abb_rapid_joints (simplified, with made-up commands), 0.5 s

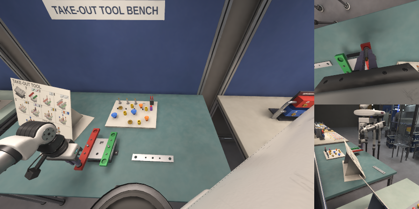R joints -91 106 95 128 80 77 -5, 574 170 106, -1 0 -100, 52 86 -1, 11. Torso joints 683. Base. Camera 241 -40 628, 62 -35 -70, -49 -87 0
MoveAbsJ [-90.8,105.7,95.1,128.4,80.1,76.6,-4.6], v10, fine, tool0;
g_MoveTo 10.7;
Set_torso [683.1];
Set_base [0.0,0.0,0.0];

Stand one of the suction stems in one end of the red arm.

MoveAbsJ [-90.5,105.1,96.4,128.6,81.5,75.8,-4.9], v20, fine, tool0;
g_MoveTo 27.7;
